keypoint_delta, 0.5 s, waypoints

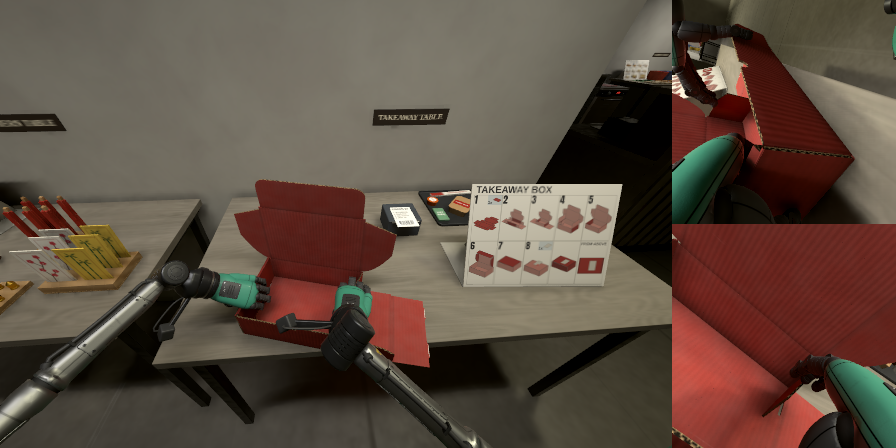R 23 517 296, 2 99 16, 13 -16 98, 96, tips 15 -23 117, 21 116 118, 4 119 118, -12 117 116, -28 114 95. L -211 558 360, 9 88 47, -98 0 19, 7, tips 15 -38 123, 21 -59 125, 4 -60 124, -13 -59 122, -27 -59 109. Base. Head -5 35. Camera 1368, 0 63 78, 100 -1 0

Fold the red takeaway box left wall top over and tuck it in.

R501504502498499494498504495t500500501i500500500m500489504r500499500l500500501 L500515491509490515496490517t502491497i500502499m500501500r500501500l500502500 B500500500
